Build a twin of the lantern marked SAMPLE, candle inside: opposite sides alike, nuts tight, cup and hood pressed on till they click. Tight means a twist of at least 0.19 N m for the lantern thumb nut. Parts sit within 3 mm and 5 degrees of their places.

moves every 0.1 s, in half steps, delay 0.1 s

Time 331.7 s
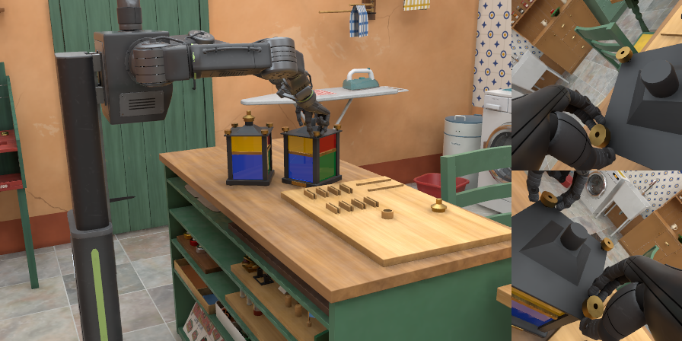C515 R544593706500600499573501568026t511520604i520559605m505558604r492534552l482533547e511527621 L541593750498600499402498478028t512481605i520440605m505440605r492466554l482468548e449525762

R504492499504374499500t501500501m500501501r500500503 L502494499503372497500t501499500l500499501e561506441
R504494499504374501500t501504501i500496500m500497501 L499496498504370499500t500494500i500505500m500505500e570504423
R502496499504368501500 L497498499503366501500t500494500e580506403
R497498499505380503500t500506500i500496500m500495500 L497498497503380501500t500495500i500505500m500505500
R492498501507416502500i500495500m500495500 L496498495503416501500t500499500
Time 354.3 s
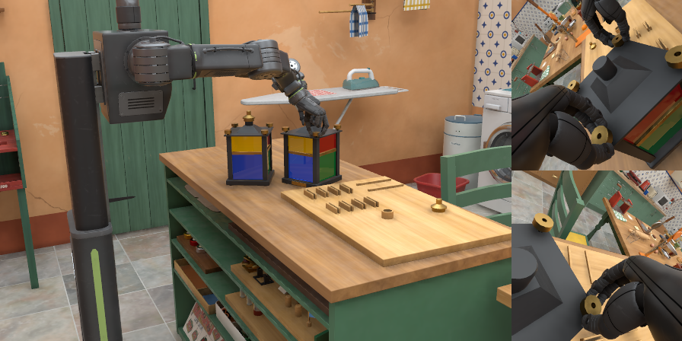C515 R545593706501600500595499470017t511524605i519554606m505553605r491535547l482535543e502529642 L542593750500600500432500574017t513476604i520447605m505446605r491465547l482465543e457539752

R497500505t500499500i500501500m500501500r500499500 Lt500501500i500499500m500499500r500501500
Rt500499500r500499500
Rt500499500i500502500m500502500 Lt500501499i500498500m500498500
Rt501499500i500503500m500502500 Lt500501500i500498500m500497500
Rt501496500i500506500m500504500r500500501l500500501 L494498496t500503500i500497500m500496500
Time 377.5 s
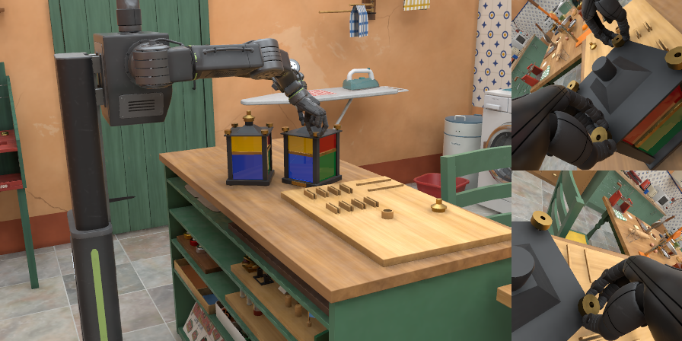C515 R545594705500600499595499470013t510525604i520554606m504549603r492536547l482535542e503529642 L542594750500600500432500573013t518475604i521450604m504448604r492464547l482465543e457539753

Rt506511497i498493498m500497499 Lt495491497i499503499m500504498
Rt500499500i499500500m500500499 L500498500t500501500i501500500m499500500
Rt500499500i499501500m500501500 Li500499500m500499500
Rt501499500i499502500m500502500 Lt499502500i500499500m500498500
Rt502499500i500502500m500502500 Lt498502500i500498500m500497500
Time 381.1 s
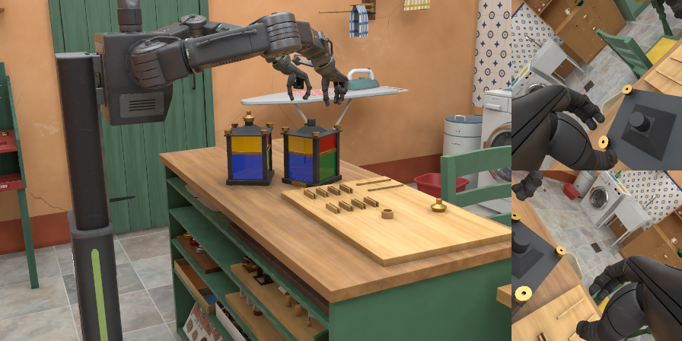C515 R556566692501600501571499570034t513516604i520563605m505563606r492534556l482533550e511512605 L533567734500600500406500465034t513484604i520437605m505437605r492466555l482467550e444511763

hold
hold
R497498499
hold
B500501502
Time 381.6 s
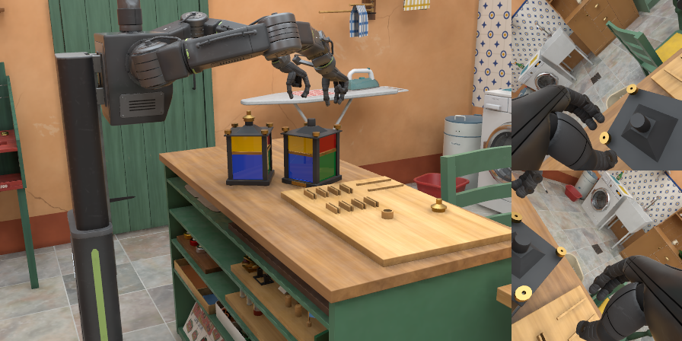C515 R556566692501600501571499571034t513516604i520563605m505563606r492534556l482533550e511512605 L532566733500600500409500458034t513484604i520437605m505437605r492466555l482467550e445509761

B500506512
B499514528
B498523545
L492500513 B497530558
B497534565
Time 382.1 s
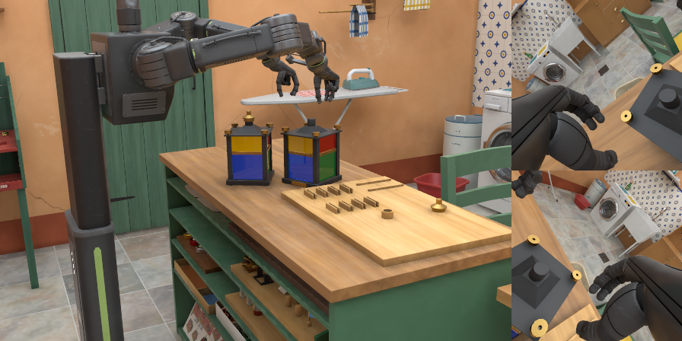C515 R546566717500600501562499579034t513516604i520563605m505563606r492534556l482533550e512512627 L518566756500600500415500447034t513484604i520437605m505437605r492466555l482467550e427509774

B497535567
R498498494500500500500 B497533564
B497528555
B498521541
B499512524
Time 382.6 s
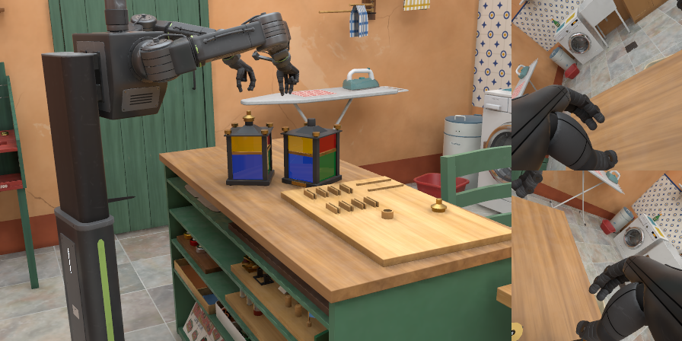C515 R521566759501600500545499589034t513516604i520563605m505563606r492534556l482533550e507512659 L485566792501600500427500431034t513484604i520437605m505437605r492466555l482467550e397509789

hold
R506500492
hold
hold
hold
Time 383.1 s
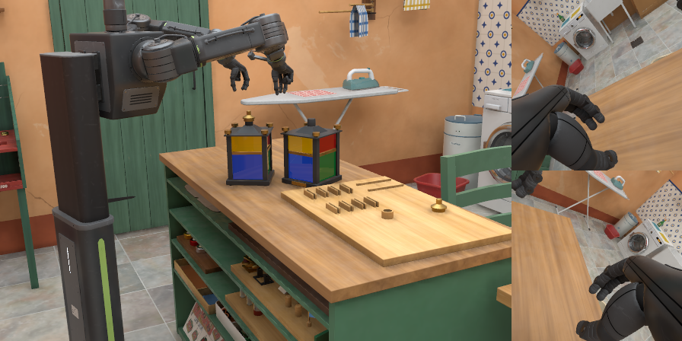C515 R519566763500600501543499590034t513516604i520563605m505563606r492534556l482533550e505512667 L482566794500600500429500429034t513484604i520437605m505437605r492466555l482467550e390509791

R515496489 L510496480
R543498469500498500500 L533496452
R577508446500494500500 L559504416500498500500
R599520430500492500500 L576514390e599500454
R609538421500490500500 L584526376
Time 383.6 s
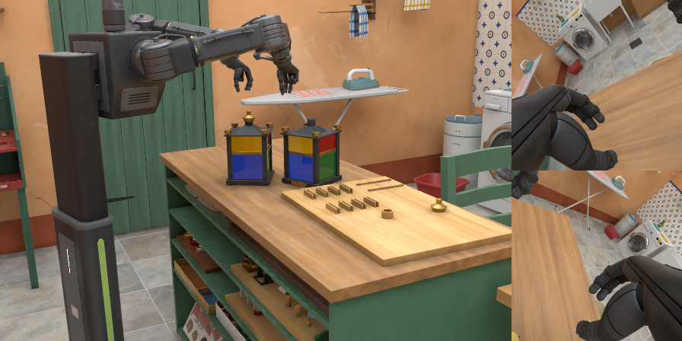C515 R528567757500600500540499592034t513516604i520563605m505563606r492534556l482533550e508515661 L489567785500600500430500429034t513484604i520437605m505437605r492466555l482467550e400509787

R611546420500488500500 L583534373500496500500
R607554421500488500500e514554464 L578540370
R605556422500488500500e509550474 L574542369
R603558421499488498500 L571546368499498498500e600532411
R598560420499488498500 L569548369501496497500e595536402
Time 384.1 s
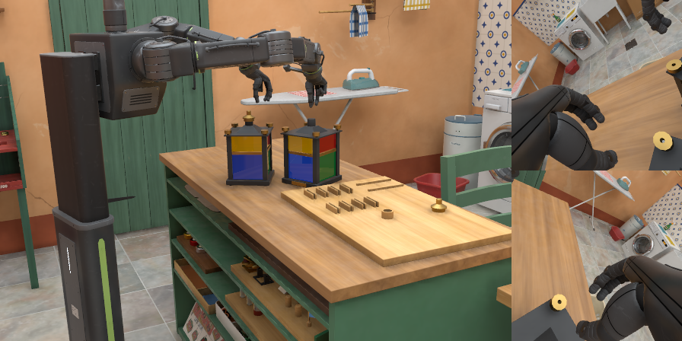C515 R548577743499600500533500594034t513516604i520563605m505563606r492534556l482533550e510523654 L504574761500600500431499428034t513484604i520437605m505437605r492466555l482467550e417512776

R589558425499490498500 L565550368e588554400
R575560434499492498500 L560550367e576584402
R549558457 L555548375499498498500
R522554478e493530519 L547550390e552590399
R504538492e494532514 L530552423499498498500
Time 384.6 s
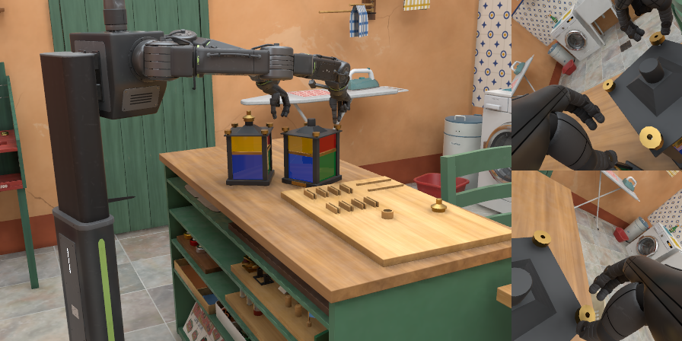C515 R565589730500600500527500596034t513516604i520563605m505563606r492534556l482533550e511532653 L518584735500600500432500426034t513484604i520437605m505437605r492466555l482467550e435524757

L511552456
L501538483
L497522497
hold
hold
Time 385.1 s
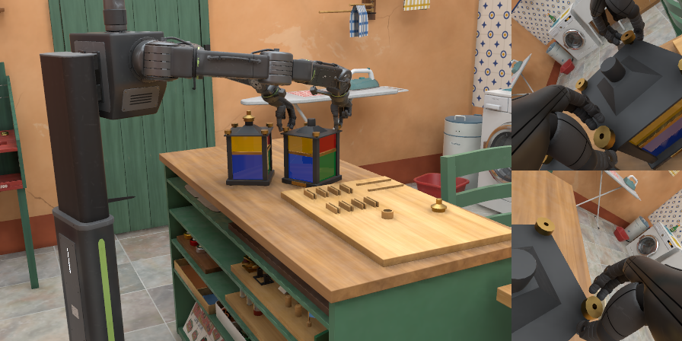C515 R565593730500600500527500596034t513516604i520563605m505563606r492534556l482533550e510536654 L521592727500600500433500426034t513484604i520437605m505437605r492466555l482467550e439533747

hold
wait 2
L494498502
R492496502 L493498504
L493498504
R492496502 L493498504
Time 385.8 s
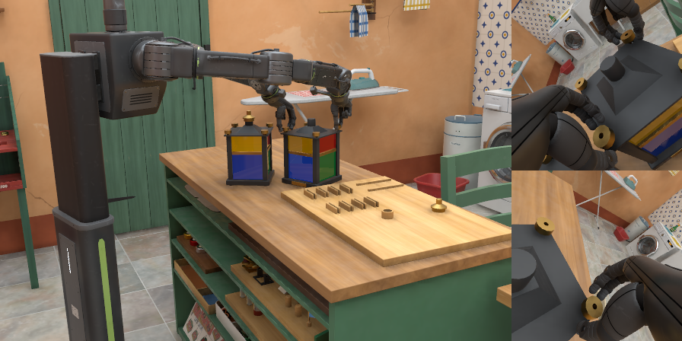C515 R565593730500600500527500596034t513516604i520563605m505563606r492534556l482533550e510536654 L521592728500600500433500426034t513484604i520437605m505437605r492466555l482467550e439534747

hold
R494496500
hold
hold
R497498499t500503500i500498500m500497500 L498498494t500498500i500502500m500502500
R499498496t500504500i500499500m500498499r500500499 L499498492t500497499i500501500
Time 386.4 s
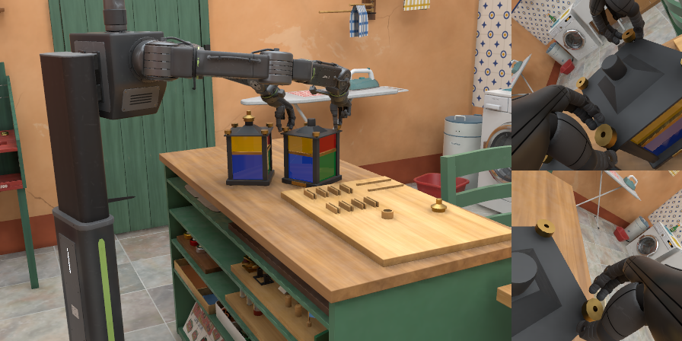C515 R565592730500600500527500596034t513516604i520563605m505563606r492534556l482533550e510536654 L521592728500600500433500426034t513484604i520437605m505437605r492466555l482467550e439534748

Rt501508499i500496500m500496499r500500498l500501499 L499500492t500492499i499503500m500504499r500500498l500500498
Rt500503500i500496500m500495500r499500500l500501500 Lt500496500i500503500m500504500r499500500l501500500
R497498499t500503500i500496500r500500501 Lt500496501i500509500m500505500r500500501
Rt499498500i500496500m500496500r500500501l500500501 L496498499i500504501r500500501l500500501
Ri500496500m500495500 Lt500497500i500504500m500505500
